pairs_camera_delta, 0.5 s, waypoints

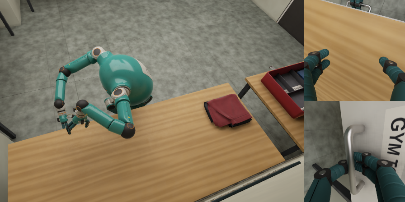R -657 248 1517, 22 96 16, 29 10 -95, 0, tips 0 -6 143, 12 3 144, -12 3 144. L -488 182 1279, -36 66 65, 74 -22 64, 99, tips 0 59 146, 12 -58 147, -12 -58 147. Base. Camera 2130, 8 -55 -83

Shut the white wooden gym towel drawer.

R: position x=-2 y=-6 z=+1 rotation rx=+0.2 ry=-0.1 rz=+0.1 grip=+41 thumb thumb_x=+0 thumb_y=-22 thumb_z=+2 index index_x=+0 index_y=+30 index_z=+2 middle middle_x=+0 middle_y=+30 middle_z=+3 | L: position x=+0 y=-1 z=+0 grip=+1 thumb thumb_x=+0 thumb_y=+0 thumb_z=+0 index index_x=+0 index_y=+0 index_z=+0 middle middle_x=+0 middle_y=+0 middle_z=+0 | base forward=+0 left=+0 turn_left=+0.0
